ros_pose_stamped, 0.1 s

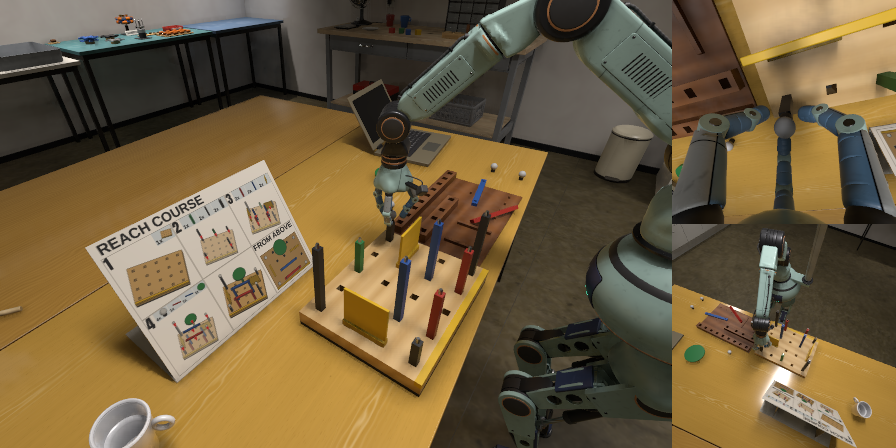R 512 121 841, -3 -6 -100, 73 68 -6, 38, tips 0 -27 146, 23 13 146, -23 14 146. Base. Camera 182 848 1373, 47 -67 -58, -82 -57 -1
pose: {position: {x: 0.5120, y: 0.1208, z: 0.8413}, orientation: {x: -0.399, y: -0.916, z: 0.032, w: 0.002}}
gripper: {position: 0.0378}
thumb: {thumb_x: 0.0000, thumb_y: -0.0272, thumb_z: 0.1461}
index: {index_x: 0.0231, index_y: 0.0135, index_z: 0.1459}
middle: {middle_x: -0.0230, middle_y: 0.0135, middle_z: 0.1461}
base: {forward: 0.0000, left: 0.0000, turn_left: 0.000}

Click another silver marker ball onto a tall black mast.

pose: {position: {x: 0.5120, y: 0.1208, z: 0.8444}, orientation: {x: -0.399, y: -0.916, z: 0.032, w: 0.002}}
gripper: {position: 0.0411}
thumb: {thumb_x: 0.0000, thumb_y: -0.0284, thumb_z: 0.1460}
index: {index_x: 0.0246, index_y: 0.0145, index_z: 0.1459}
middle: {middle_x: -0.0244, middle_y: 0.0145, middle_z: 0.1462}
base: {forward: 0.0000, left: -0.0002, turn_left: 0.000}
